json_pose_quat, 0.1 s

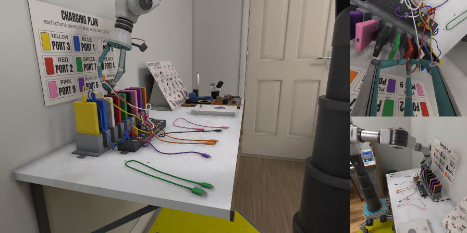R 679 -125 187, 23 23 -95, 0 97 24, 0, tips 0 -11 196, 3 2 199, -3 2 199. Base. Camera 214 562 286, 30 -92 -25, -95 -30 -2
{"arm": {"position": [0.679, -0.125, 0.187], "rotation": [0.113, 0.016, 0.986, 0.120], "gripper": 0.000, "thumb": [0.000, -0.011, 0.196], "index": [0.003, 0.002, 0.199], "middle": [-0.003, 0.002, 0.199]}, "base": [0.000, 0.000, 0.000]}

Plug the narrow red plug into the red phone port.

{"arm": {"position": [0.679, -0.126, 0.182], "rotation": [0.097, 0.000, 0.987, 0.125], "gripper": 0.054, "thumb": [0.000, 0.016, 0.184], "index": [-0.036, -0.021, 0.173], "middle": [0.037, -0.021, 0.173]}}
